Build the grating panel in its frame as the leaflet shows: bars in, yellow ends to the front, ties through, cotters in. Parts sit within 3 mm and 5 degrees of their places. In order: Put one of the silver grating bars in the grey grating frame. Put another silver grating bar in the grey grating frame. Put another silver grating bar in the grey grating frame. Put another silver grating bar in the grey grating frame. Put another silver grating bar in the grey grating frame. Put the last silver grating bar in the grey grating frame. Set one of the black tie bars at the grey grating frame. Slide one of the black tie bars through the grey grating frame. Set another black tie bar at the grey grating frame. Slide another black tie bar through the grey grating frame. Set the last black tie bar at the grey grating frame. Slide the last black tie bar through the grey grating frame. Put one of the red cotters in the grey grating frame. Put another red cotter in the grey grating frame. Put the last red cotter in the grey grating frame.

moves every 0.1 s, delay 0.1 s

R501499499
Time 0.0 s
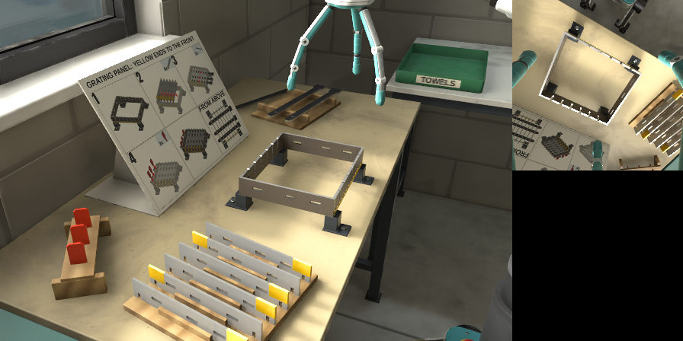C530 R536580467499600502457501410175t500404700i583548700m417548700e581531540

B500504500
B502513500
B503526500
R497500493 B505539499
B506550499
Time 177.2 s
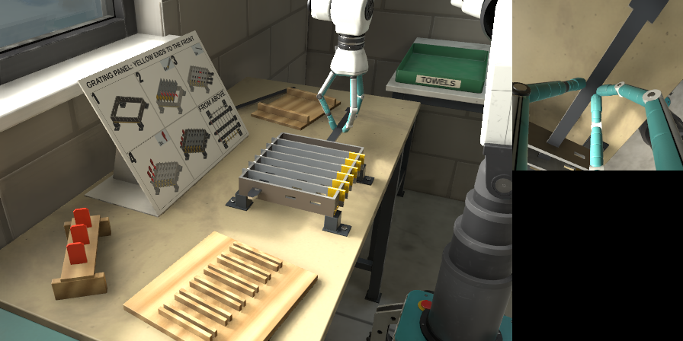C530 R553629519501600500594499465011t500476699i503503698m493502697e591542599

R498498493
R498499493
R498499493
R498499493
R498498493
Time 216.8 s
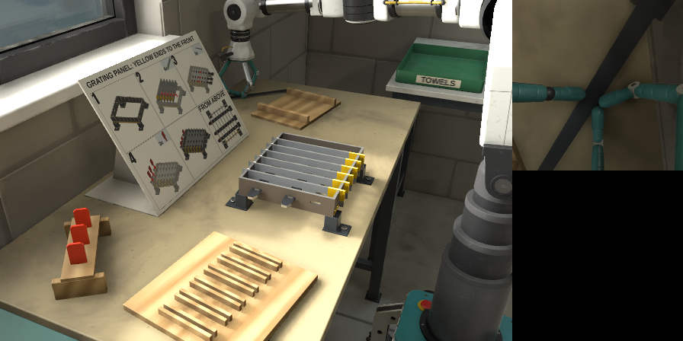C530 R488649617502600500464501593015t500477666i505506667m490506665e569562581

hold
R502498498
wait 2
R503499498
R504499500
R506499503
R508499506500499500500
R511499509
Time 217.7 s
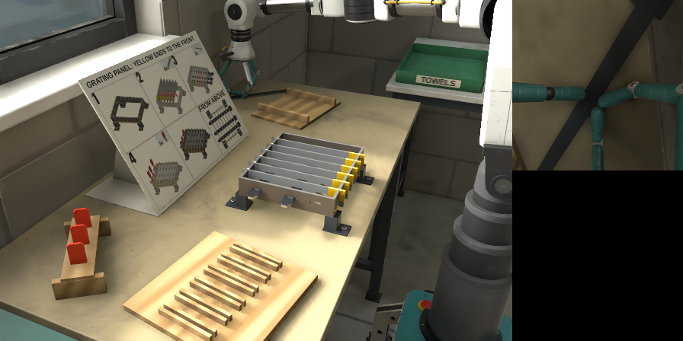C530 R489649618502600500464501593015t500477666i504505667m490505665e569562582

R512499510500498500500
R513499511501498500500t500504498i498495498m499499500
R513499511501498500500
R513499512501498500500
R513499512500498500500t500503500i497495498m502500500
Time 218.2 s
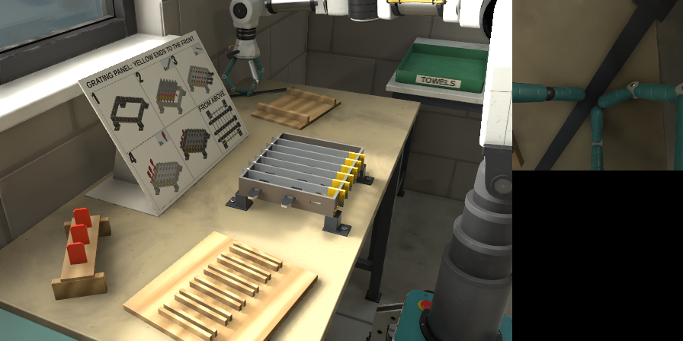C530 R493649623502600500462501592014t500478666i504505667m489505665e573562586

R512500512500498500500t500504500i496495497
R513499512500498500500t500505499m503499499
R513500511500497500500t500506499i495494496m503498499
R513500511t500507498i494493495m504498498
R513499512500498501500
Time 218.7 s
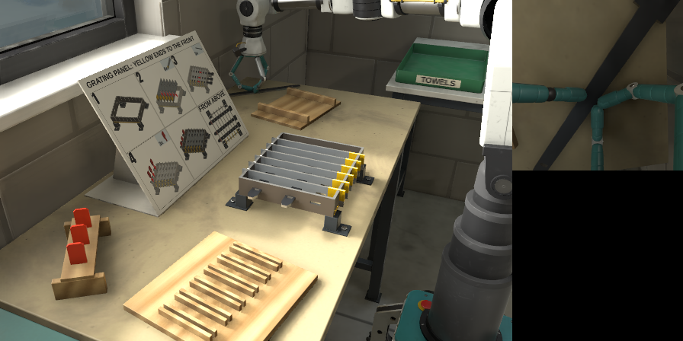C530 R498649629503600500459501591011t500479666i503505667m492504664e577562589

R513499512501498501500t500507497i493492494m504498498
R513499512501498500500
R513499512500498500500t500508496i491491493m506498497
R512499511500498500500t500510496i490490493m507498497
R512499511500498500500
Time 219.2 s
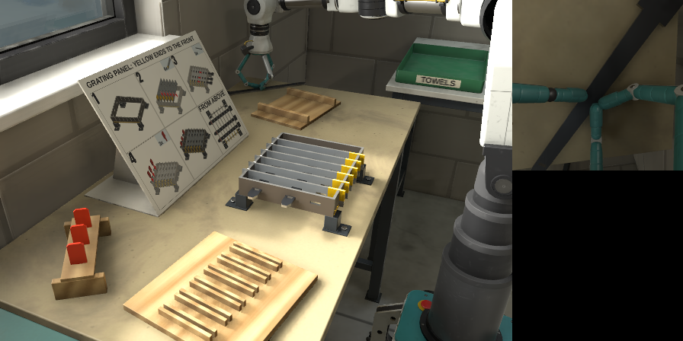C530 R504649636502600500456501590009t500480665i502507666m494501663e581562592

R513498511501498500500t500511495i489487492m506499497
R512499511500498500500t500511495i489486491m505500498
R512499511500498500500
R512499511500498500500t500513495i490485491m504500500
R513499511501498500500
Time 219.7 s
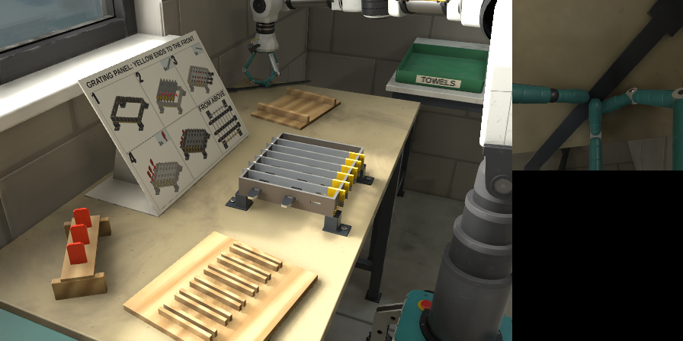C530 R508649641502600500453501588007t500483665i497509666m500497659e583562594

R512499510
R510499507500499500500
R507499504500499500500
R505499502
hold
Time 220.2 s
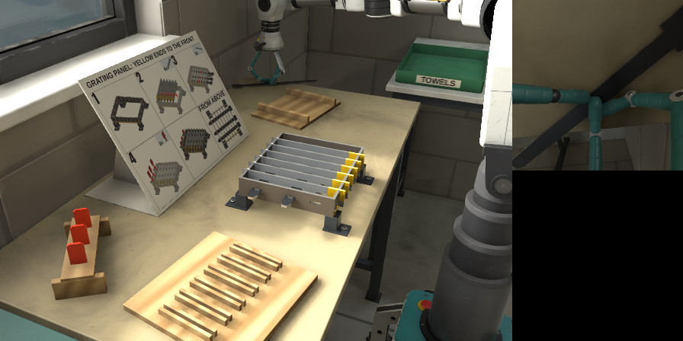C530 R512649646502600500451501587008t500484665i494509666m502496659e585562595

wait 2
R501498498
hold
R501497499
hold
R502496498
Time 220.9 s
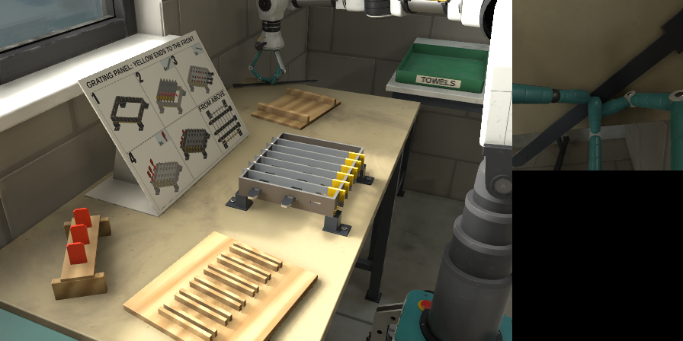C530 R512649647503600501451501587009t500484665i493509666m502496659e585562595

hold
R502495497
hold
R501495498
hold
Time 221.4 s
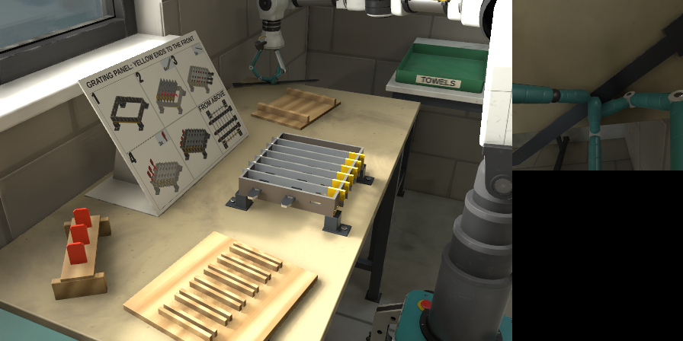C530 R512648647502600501451501587009t500484666i493509665m502495659e586561596

hold
hold
hold
R502497497
hold
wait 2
